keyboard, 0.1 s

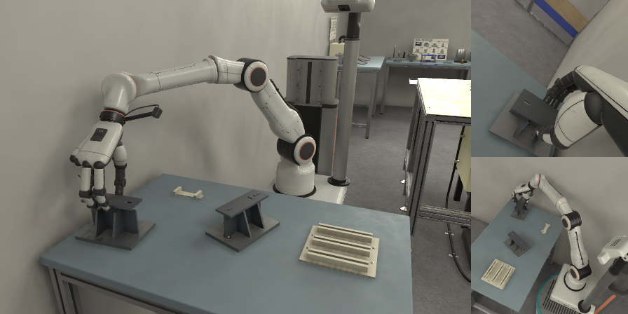R -332 439 841, 0 100 0, -31 0 -95, 48, tips 21 33 177, 33 102 178, 9 102 178, -14 61 79, -31 59 72. Base. Camera 547, -1 37 93, 100 2 0

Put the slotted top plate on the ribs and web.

> f3 x15
